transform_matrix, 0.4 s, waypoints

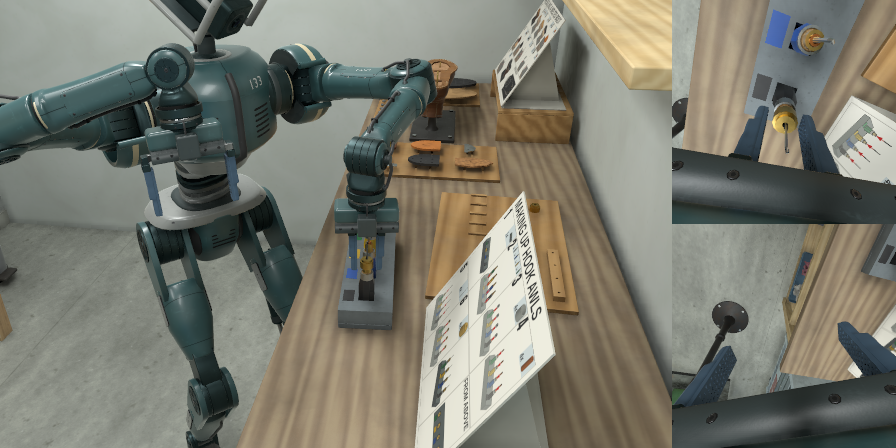R 428 -217 1114, 14 0 -99, 26 97 3, 110. L 517 54 940, 0 0 -100, 58 81 0, 34. Base. Camera 1298 -543 1565, -72 49 -48, 57 82 -2
right matrix: -0.956 0.258 0.141 0.428 0.260 0.966 -0.002 -0.217 -0.137 0.035 -0.990 1.114; gripper: 0.110
left matrix: -0.814 0.581 0.002 0.517 0.581 0.814 0.004 0.054 0.001 0.005 -1.000 0.940; gripper: 0.034
base: 0.000 0.000 0.000

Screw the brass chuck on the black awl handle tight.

right matrix: -0.956 0.257 0.142 0.428 0.260 0.966 -0.001 -0.217 -0.137 0.036 -0.990 1.115
left matrix: -0.960 -0.280 -0.001 0.516 -0.280 0.960 0.002 0.054 0.000 0.002 -1.000 0.941; gripper: 0.035
